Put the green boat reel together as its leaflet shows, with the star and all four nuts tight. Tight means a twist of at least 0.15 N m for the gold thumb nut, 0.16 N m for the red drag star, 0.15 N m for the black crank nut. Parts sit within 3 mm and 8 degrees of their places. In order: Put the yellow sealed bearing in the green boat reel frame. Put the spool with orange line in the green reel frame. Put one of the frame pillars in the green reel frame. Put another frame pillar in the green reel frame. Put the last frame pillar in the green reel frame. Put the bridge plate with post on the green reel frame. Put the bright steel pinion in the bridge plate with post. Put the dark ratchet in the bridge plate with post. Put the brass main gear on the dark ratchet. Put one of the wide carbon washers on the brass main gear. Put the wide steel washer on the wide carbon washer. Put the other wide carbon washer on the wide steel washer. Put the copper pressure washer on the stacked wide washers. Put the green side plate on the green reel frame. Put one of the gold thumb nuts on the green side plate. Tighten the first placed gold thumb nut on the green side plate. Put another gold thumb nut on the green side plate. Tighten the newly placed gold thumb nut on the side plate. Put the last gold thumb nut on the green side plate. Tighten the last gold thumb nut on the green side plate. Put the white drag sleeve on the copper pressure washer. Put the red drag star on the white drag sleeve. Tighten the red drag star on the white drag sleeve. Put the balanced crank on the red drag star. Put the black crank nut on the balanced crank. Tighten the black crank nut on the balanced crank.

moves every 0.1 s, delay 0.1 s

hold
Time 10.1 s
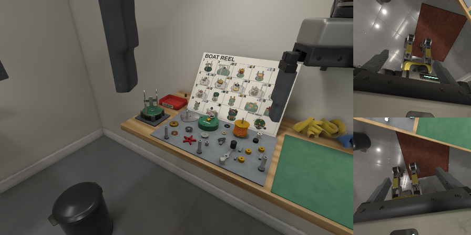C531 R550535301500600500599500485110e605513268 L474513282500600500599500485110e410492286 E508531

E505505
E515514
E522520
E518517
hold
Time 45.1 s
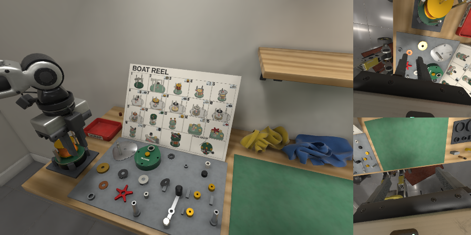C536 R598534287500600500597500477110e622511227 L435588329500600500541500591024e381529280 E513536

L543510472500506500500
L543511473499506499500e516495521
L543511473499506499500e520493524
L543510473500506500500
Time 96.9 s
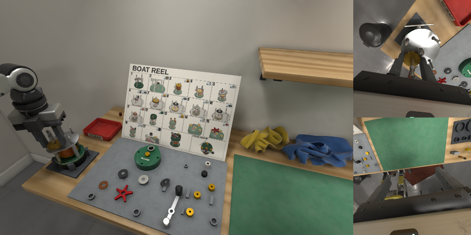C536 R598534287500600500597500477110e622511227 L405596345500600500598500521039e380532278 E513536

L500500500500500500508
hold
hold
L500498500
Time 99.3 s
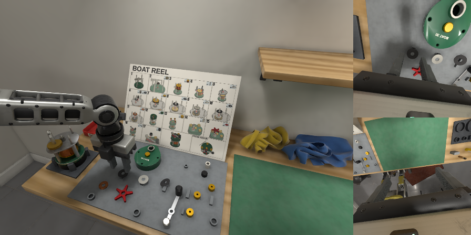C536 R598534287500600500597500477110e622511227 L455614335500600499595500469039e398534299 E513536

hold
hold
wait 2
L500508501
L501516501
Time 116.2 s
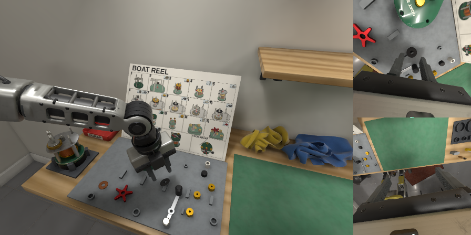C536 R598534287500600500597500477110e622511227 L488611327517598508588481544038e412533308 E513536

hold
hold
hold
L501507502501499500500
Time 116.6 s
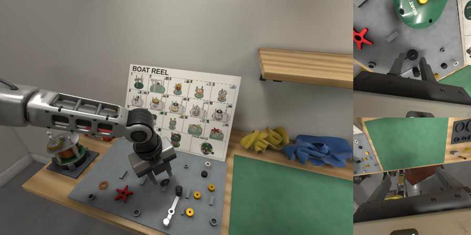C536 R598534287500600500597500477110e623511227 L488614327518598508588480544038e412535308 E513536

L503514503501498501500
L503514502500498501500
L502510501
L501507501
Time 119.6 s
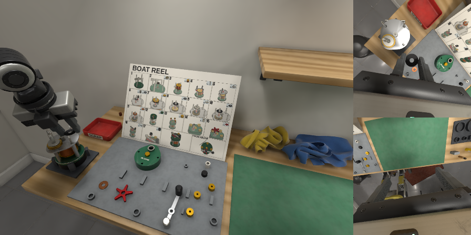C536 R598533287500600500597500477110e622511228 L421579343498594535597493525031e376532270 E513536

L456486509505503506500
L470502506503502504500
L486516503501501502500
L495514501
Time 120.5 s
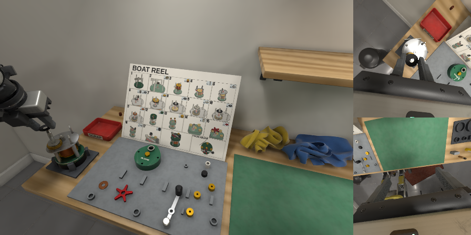C536 R598533287500600500597500477110e622511227 L405579346493591541598498520031e373536261 E513536

L500510500
L500510500499500499500
L500506500
hold
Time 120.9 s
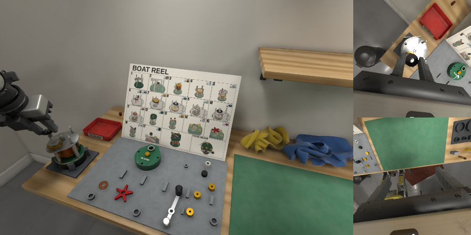C536 R598533287500600500597500477110e622511227 L405583346497592538598494520031e373536261 E513536

hold
L500502500
L500504500
L499505500
L499506500
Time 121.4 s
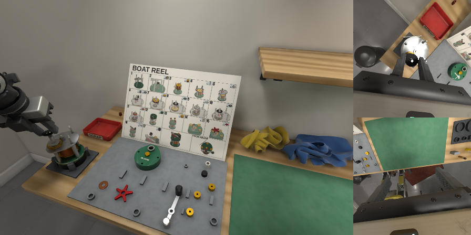C536 R598533287500600500597500477110e622511228 L405584346497592539598495520031e373536261 E513536

L500511500
L500515500
L500515499
L500513499
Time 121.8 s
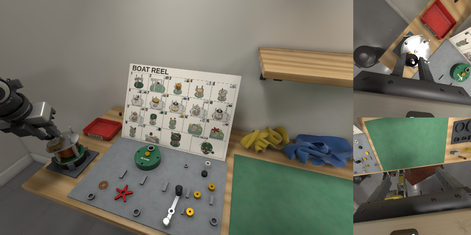C536 R598533287500600500597500477110e622511227 L404589346497592538598495520031e373536261 E513536

hold
L500502500
hold
hold
L500500500500500500507
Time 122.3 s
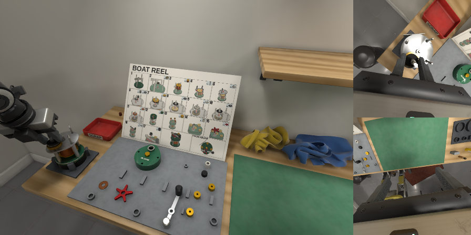C536 R598533287500600500597500477110e622511228 L404592346497592539598495520031e373536261 E513536

hold
hold
hold
L500492500
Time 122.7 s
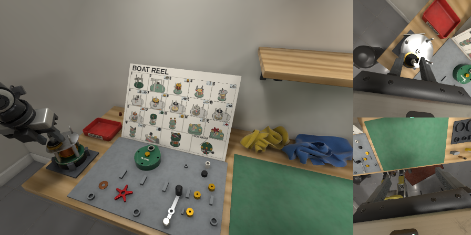C536 R598533287500600500597500477110e622511228 L404592346497592539598495520038e373536261 E513536

L501479500
L502467500
L504459499499500500500
L514469493495501499497
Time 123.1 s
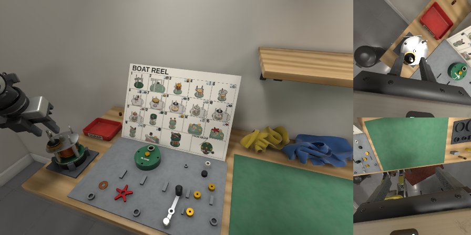C536 R598533287500600500597500477110e622511228 L405582346498592539598494520038e373536261 E513536

L529493486491500499500
L538514481488500500500
L540525480488500500500e509491521
L539528480488500499500e510491522
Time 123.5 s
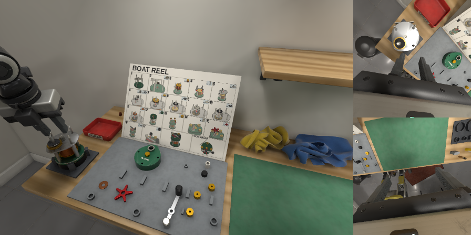C536 R598534287500600500597500477110e622511227 L418580339498597525598497520035e375533267 E513536

L540527480488500499500e512492526
L539527480488500499500e514493527
L537528480489500499500e516494527
L530528484491500499500
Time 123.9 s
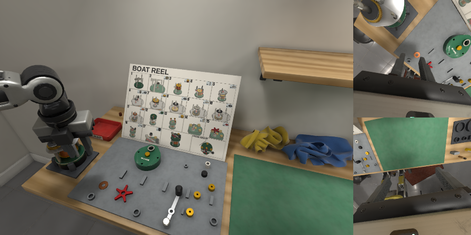C536 R598534287500600500597500477110e622511227 L435593330499600508598499521035e380530278 E513536

L519530490494500499500
L509531495
L503529498
L500525500
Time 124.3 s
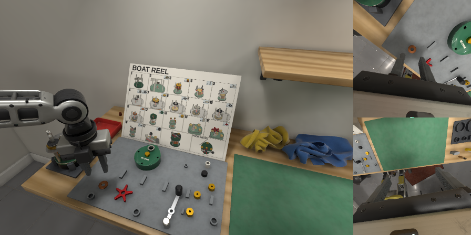C536 R598533287500600500597500477110e622511228 L442604326499600500598500521035e385530286 E513536

L500523500
L500518500
hold
hold
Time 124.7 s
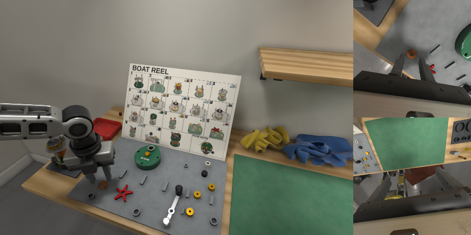C536 R598533287500600500597500477110e622511227 L442615326500600500598500521035e387533288 E513536

L500500500
hold
L500505500
L500513499
L499516499
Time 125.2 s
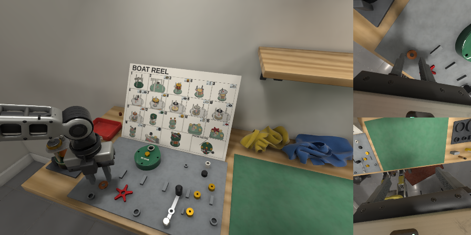C536 R598533287500600500597500477110e622511228 L442615326500600501598500521035e387533289 E513536

L499512500e504500503
L500507500
hold
hold
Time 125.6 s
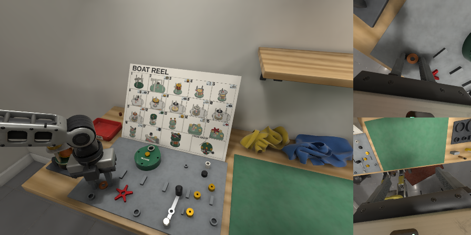C536 R598534287500600500597500477110e622511227 L442621326500600501598500521035e388534290 E513536

L500501500499500500489
hold
L500501500500500500500
hold
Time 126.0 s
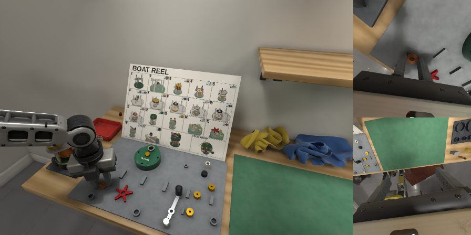C536 R598534287500600500597500477110e622511227 L442621326500600500598500521027e388534290 E513536

L500501500500500500496
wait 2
L500489500
L500477500
L500465500
L498457501
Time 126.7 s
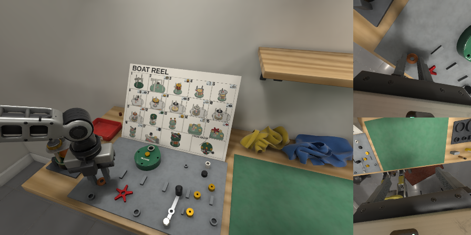C536 R598534287500600500597500477110e622511227 L442614326500600500598500521027e387533289 E513536

L492456504
L484459508
L474465513
L468470517
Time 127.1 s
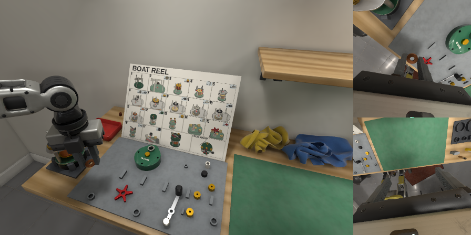C536 R598534287500600500597500477110e622511228 L437596328500600500598500520027e383530283 E513536

L464473518
L463474518
L463475519e498495495
L463476519e499494497
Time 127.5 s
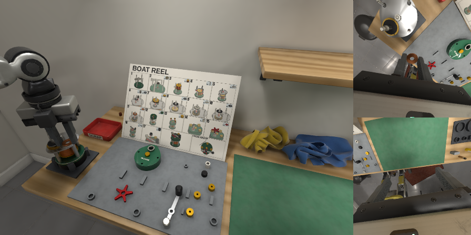C536 R598534287500600500597500477110e622511228 L421583336501600500598499521027e380529278 E513536

L464478519e500496499
L466483517e501497501
L477499512e501499502
L489515506
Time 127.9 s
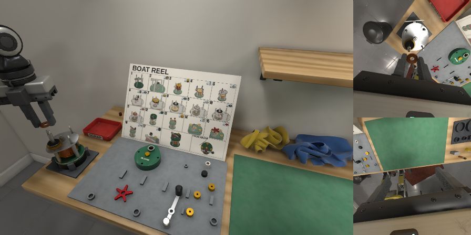C536 R598534287500600500597500477110e622511227 L406575344501600500598499521027e380527277 E513536

L497514502
L500505500
hold
L500500500
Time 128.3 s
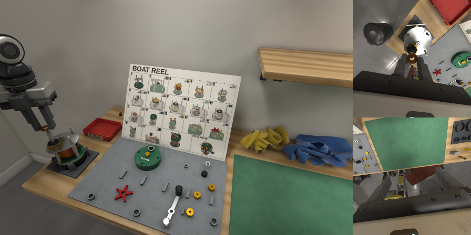C536 R598534287500600500597500477110e622511227 L405580345500600500598500521027e380528277 E513536

hold
L500504500
L500507500
L499509500
L499509500
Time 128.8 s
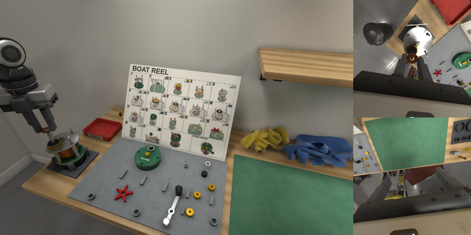C536 R598534287500600500597500477110e622511227 L405581345500600500598500521027e380529277 E513536

hold
hold
L500500500
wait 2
L501502500
L501504500
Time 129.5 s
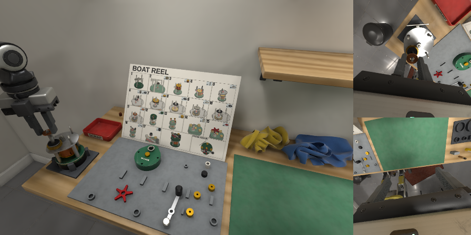C536 R598534287500600500597500477110e622511227 L404584345500600500598500521027e380529277 E513536

L500505500
L500506500
L500512499
L500517500
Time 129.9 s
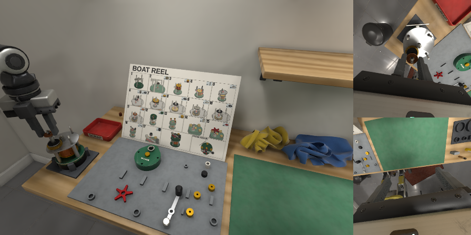C536 R598534287500600500597500477110e622511227 L405585345500600500598500521027e380530277 E513536

L500517500
L500514500
L500508500
hold
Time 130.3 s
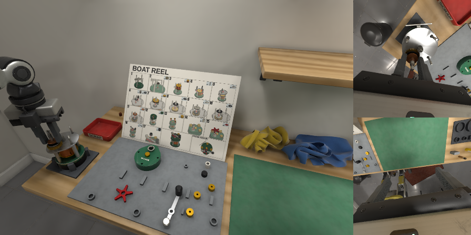C536 R598534287500600500597500477110e622511227 L405592345500600500598500521027e380531278 E513536

hold
L500501500500500500515
L500501500500500500507
hold
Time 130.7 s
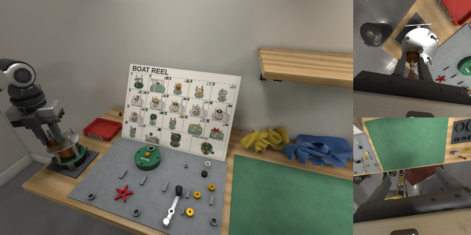C536 R598534287500600500597500477110e622511227 L405593345500600500598500521028e380531278 E513536

hold
L500492500
L500478501
L502466501
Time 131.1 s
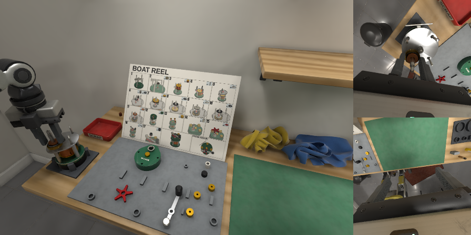C536 R598534287500600500597500477110e622511227 L405592345500600500598500521034e380531277 E513536

L505458501500501500500
L516465501500501500540e505487506
L533483502500501500540
L546500504500502500540
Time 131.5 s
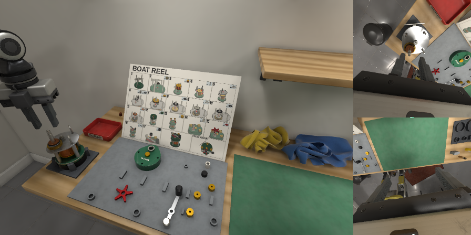C536 R598534287500600500597500477110e622511228 L408577345500600500598500520042e381527279 E513536

L550512505499502500532
L549517504499502500500
L548517504500502500500
L548516505501502499500e522495523
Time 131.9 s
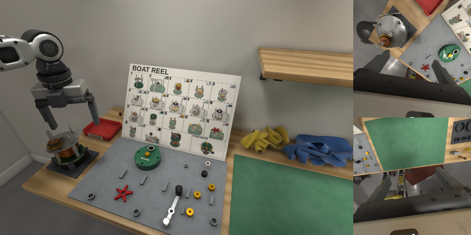C536 R598534287500600500597500477110e622511227 L426579347500600499598500517105e388524288 E513536

L548517505500502499500
L548517505500502500500
L549517505500502500500
L548517505501502499500
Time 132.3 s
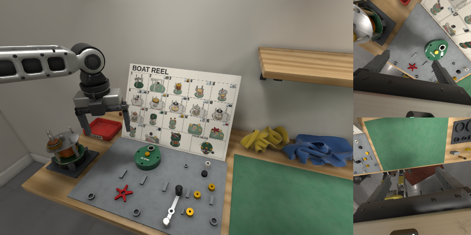C536 R598533287500600500597500477110e622511228 L450587349500600500599500514105e399523299 E513536

L547518503501502499500
L539521502500502500500e530506517
L526526502e523507512
L513528502
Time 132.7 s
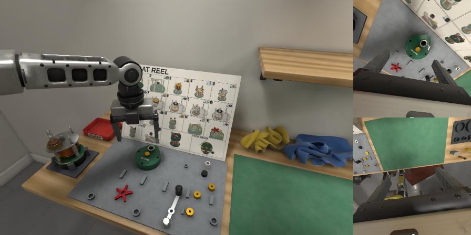C536 R598533287500600500597500477110e622511228 L469594350500600500599500511105e414525308 E513536

L504527501
L500526500
L500525500
L500519500
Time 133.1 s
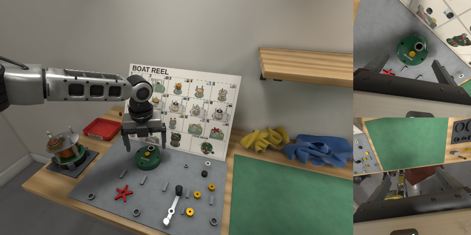C536 R598534287500600500597500477110e622511227 L474608351500600500599500511105e418531311 E513536

hold
L500501500
hold
hold
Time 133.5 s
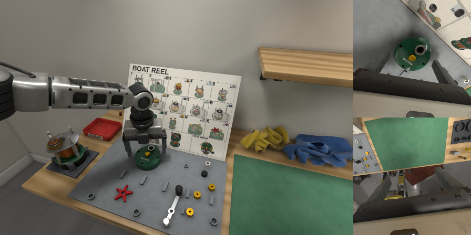C536 R598534287500600500597500477110e622511228 L474613351500600500599500511105e419533311 E513536

L500507501
L500514501
L500515500500501500500
L500511500
L500506500
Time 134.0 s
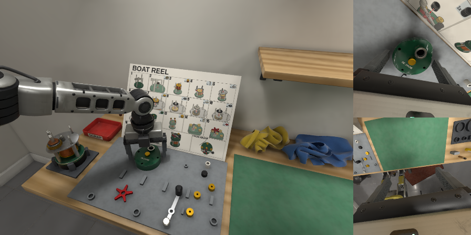C536 R598534287500600500597500477110e622511227 L474617351500600500599500510105e419536311 E513536

hold
hold
L500499500500500500460
L500499500500500500460
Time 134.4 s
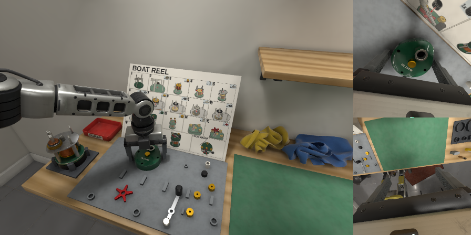C536 R598534287500600500597500477110e622511227 L474619351500600500600500510105e420537312 E513536

L500500500500500500460
L500500500500500500490
L500500500500500500490
L500500500500500500490
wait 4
L500486499e497490500
L500471499e494482497
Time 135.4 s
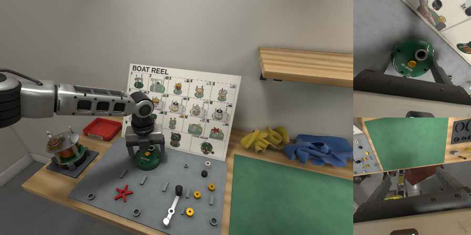C536 R598534287500600500597500477110e622511227 L474619351500600500600500510091e420537312 E513536

L500459500e494479497
L499454500500501500500e493480496
L495453501500508500500e491478494
L488459500499516500500
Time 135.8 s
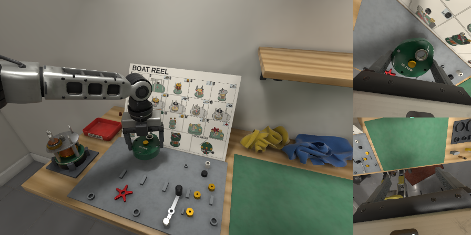C536 R598533287500600500597500477110e622511227 L474602351500600501600500509091e417528310 E513536

L482471500500524500500
L478483500500528500500
L477491500500530500500
L477493501500531500500
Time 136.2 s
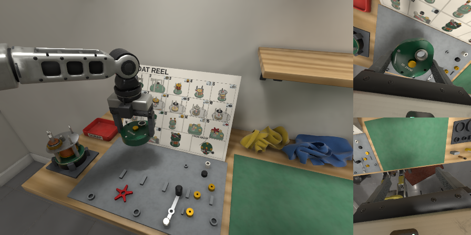C536 R598534287500600500597500477110e622511228 L466589351501600500597499476091e410523306 E513536

L477494501500531501500
L476494500500531501500e487497491
L477493500500531500500
L477493500500530500500
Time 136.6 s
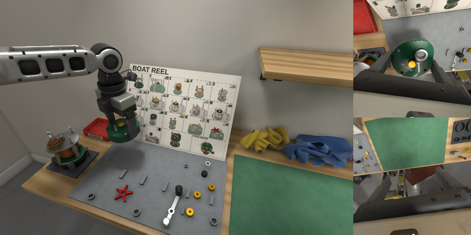C536 R598534287500600500597500477110e622511227 L456586351500600500575500434091e403524302 E513536

L477493500500530500500
L477493500500531500500
L477493500500531500500
L477494500500531500500
